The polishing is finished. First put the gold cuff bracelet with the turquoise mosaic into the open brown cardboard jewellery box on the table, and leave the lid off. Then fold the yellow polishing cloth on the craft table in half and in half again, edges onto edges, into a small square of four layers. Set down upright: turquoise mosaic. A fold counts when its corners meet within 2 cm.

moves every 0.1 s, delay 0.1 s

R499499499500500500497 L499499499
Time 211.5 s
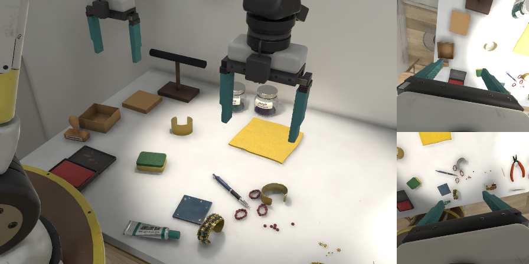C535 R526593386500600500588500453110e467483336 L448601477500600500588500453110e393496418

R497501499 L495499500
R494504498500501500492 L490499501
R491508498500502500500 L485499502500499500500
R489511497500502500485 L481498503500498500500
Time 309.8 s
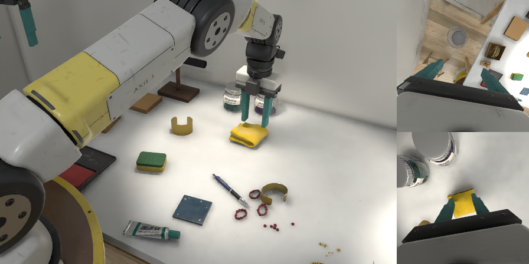C535 R539649472501600500585500447050e498549400 L378596490500600499595500468110e364489412

R499493498
R499495498
R499496499
hold
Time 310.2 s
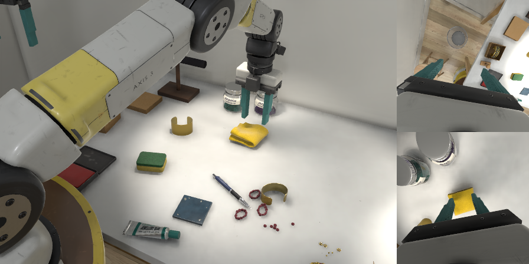C535 R539646472501600500585500447050e498546400 L378596490500600499595500468110e364489412

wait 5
R499500499
hold
hold
hold
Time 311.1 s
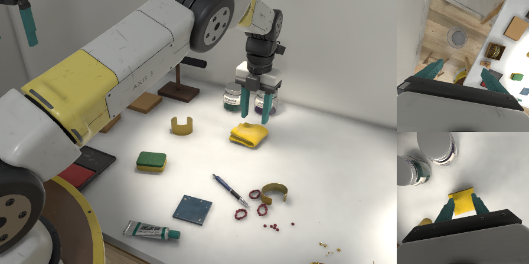C535 R539646472501600500585500447050e498547400 L378596490500600499595500468110e364489412

R499498498
R498498497500500500503
R496497496
R496497495
R495497494
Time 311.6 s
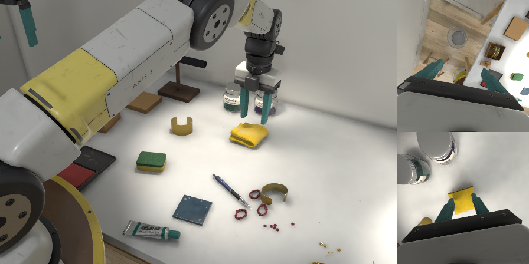C535 R538645471501600500585500447050e497544399 L378596490500600499595500468110e364489412

R495498493500500500493e503497496
R494498493
R494498493500499500492
R493499493
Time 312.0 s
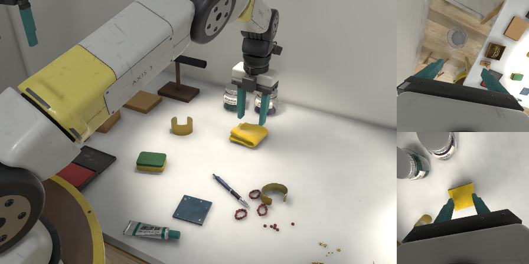C535 R536645469501600500585499447046e498541397 L378596490500600499595500468110e364489412

R493499492
R492500490
R492502490500500501496
R492504491
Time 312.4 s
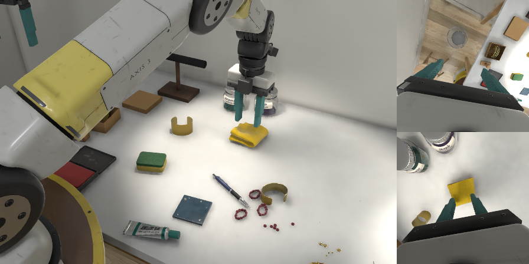C535 R533645466501600500585499448045e497536395 L378596490500600499595500468110e364489412

R493506493500499500500
R495506495
R497507497
R498509497
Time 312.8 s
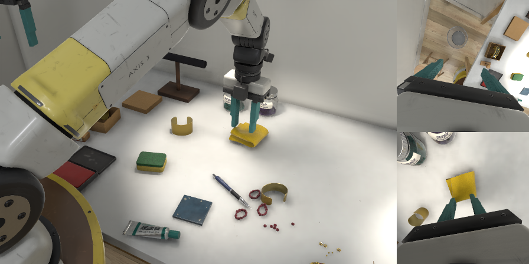C535 R530648463500600500586500448041e497535394 L378596490500600499595500468110e364489412

R498509497
R499509498
R499509499
R499508499
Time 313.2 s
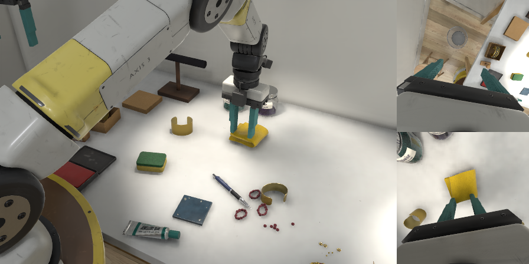C535 R529652462500600500586500448041e498536394 L378596490500600499595500468110e364489412

R499506500
R500505500
R500505499
R500504499
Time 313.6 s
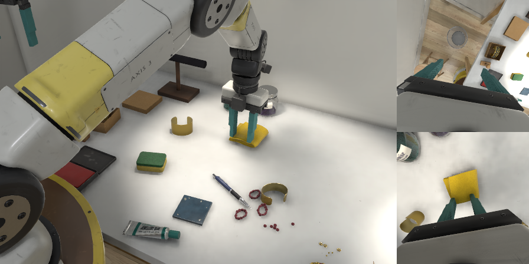C535 R529655463500600500586500448041e498538395 L378596490500600499595500468110e364489412

R500503499
hold
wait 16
R500500499
R500498499
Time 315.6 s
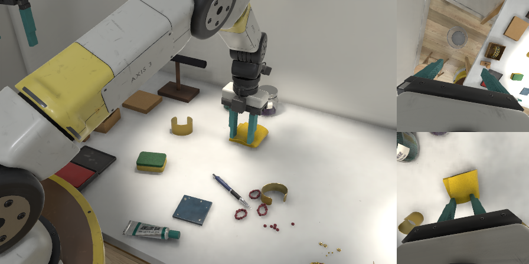C535 R529656463500600500586500448041e498539396 L378596490500600499595500468110e364489412

R499496499
R499494499
R500492499
R500490499
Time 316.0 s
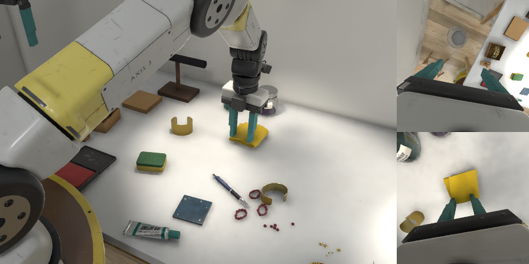C535 R529654463500600500586500448041e498538395 L378596490500600499595500468110e364489412

R500488499
R500488499
R501488500
R502489502
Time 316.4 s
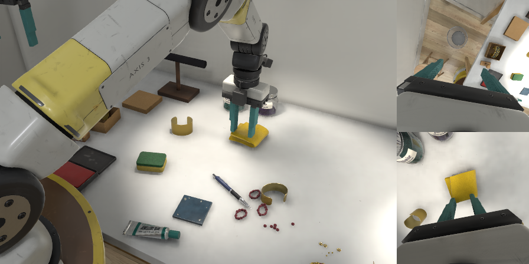C535 R530650463500600500586500448041e498535394 L378596490500600499595500468110e364489412

R503491504
R504494505
R504496504
R504497504
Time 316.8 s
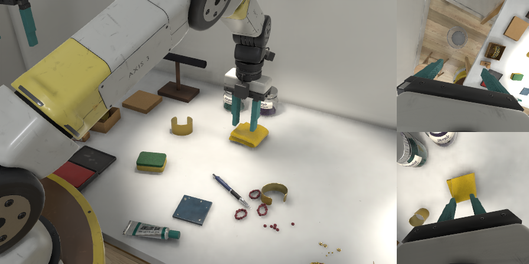C535 R531646464500600500586500448041e497536394 L378596490500600499595500468110e364489412

R503498504
R503498503
hold
hold
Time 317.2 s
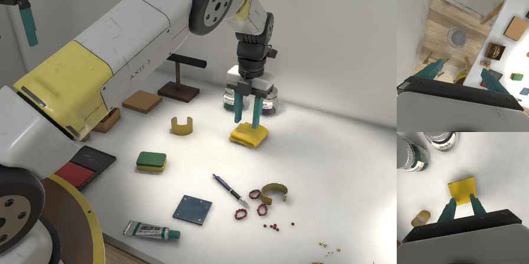C535 R533646467500600500586500448041e497538396 L378596490500600499595500468110e364489412

hold
R501500500501500500506
R502500502501501500515
R502500503500501500500
R503500503500500500520
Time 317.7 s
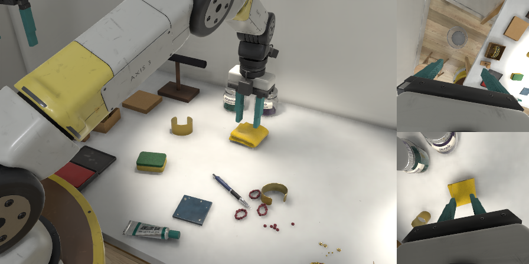C535 R534646467500600501585500448056e498539396 L378596490500600499595500468110e364489412

R504499504500500500500
R504499505500501500512
R504499505
R505500505500501499513
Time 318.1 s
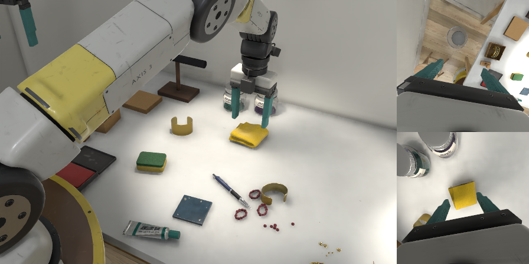C535 R535646469500600500585500447080e498542397 L378596490500600499595500468110e364489412

R504500505
R503502505500500500510
R503505504
R503508503
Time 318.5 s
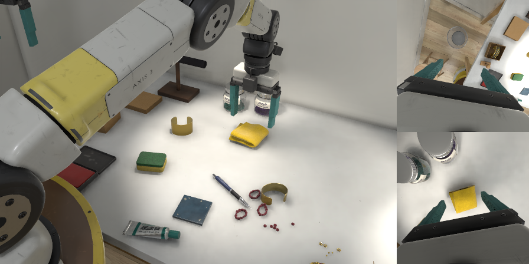C535 R537647472500600500585500447104e498547400 L378596490500600499595500468110e364489412

R502509502
R501509500
R500509499
R500509498
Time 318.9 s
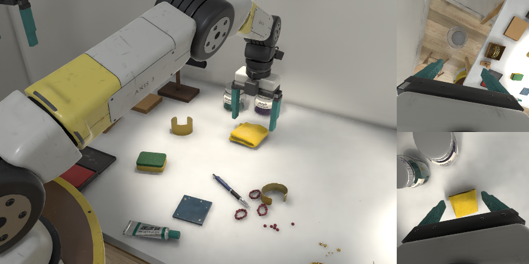C535 R538651473500600500585500447104e498551401 L378596490500600499595500468110e364489412

R499508499
R499508499
R499508500
R499507499
